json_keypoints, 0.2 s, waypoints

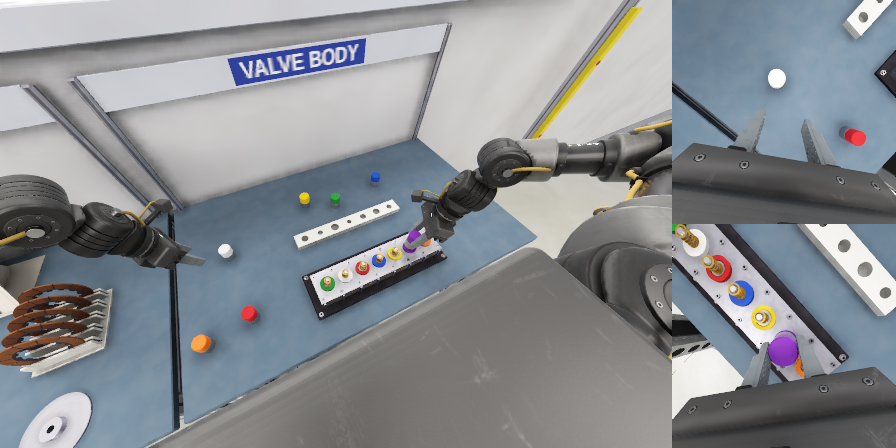R 348 -395 103, 16 29 -94, 87 -50 0, 35. L 530 184 143, 17 -30 -94, -87 -50 0, 51. Base. Camera 117 -32 653, 54 -26 -80, -43 -90 0
{"right": {"points": [328.1, -429.6, 215.9, 323.9, -381.2, 102.7, 371.6, -408.9, 102.6]}, "left": {"points": [509.2, 219.5, 255.9, 498.7, 166.1, 143.2, 560.4, 201.7, 143.1]}, "base": [0.0, 0.0, 0.000]}

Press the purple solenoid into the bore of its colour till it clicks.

{"right": {"points": [331.5, -423.7, 205.9, 339.5, -389.5, 90.7, 357.0, -399.7, 90.7]}}
